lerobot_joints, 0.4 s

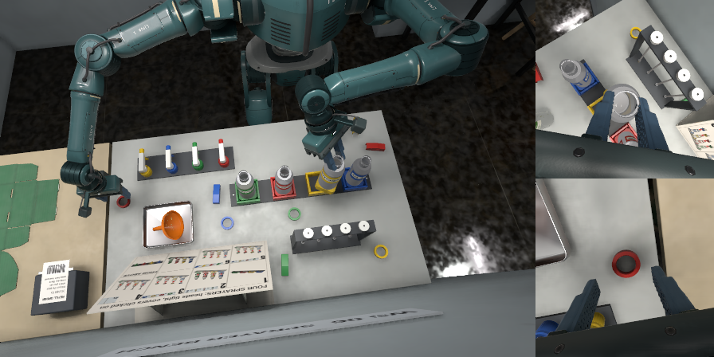R joints 76 75 -104 59 -78 65 -18, 399 -627 65, 0 0 -100, 0 -100 0, 64. L joints 108 9 -99 97 -96 100 128, 464 30 303, 36 33 -87, 68 -73 0, 26. Torso joints 433. Base. Camera 749 -167 1021, -34 3 -94, 13 99 -1
{"right_j1.pos": 76.0, "right_j2.pos": 74.6, "right_j3.pos": -104.3, "right_j4.pos": 58.6, "right_j5.pos": -78.0, "right_j6.pos": 64.5, "right_j7.pos": -18.5, "right_grip.pos": 58, "left_j1.pos": 108.0, "left_j2.pos": 8.7, "left_j3.pos": -99.1, "left_j4.pos": 96.6, "left_j5.pos": -96.1, "left_j6.pos": 100.1, "left_j7.pos": 127.7, "left_grip.pos": 24, "t1.pos": 432.9, "forward.pos": 0.0, "left.pos": 0.0, "turn_left.pos": 0.0}

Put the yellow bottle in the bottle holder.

{"right_j1.pos": 75.8, "right_j2.pos": 74.4, "right_j3.pos": -104.3, "right_j4.pos": 58.4, "right_j5.pos": -77.8, "right_j6.pos": 64.3, "right_j7.pos": -18.6, "right_grip.pos": 58, "left_j1.pos": 108.8, "left_j2.pos": 3.7, "left_j3.pos": -105.8, "left_j4.pos": 93.4, "left_j5.pos": -88.4, "left_j6.pos": 98.9, "left_j7.pos": 144.7, "left_grip.pos": 16, "t1.pos": 434.1, "forward.pos": -0.2, "left.pos": -0.3, "turn_left.pos": 0.0}
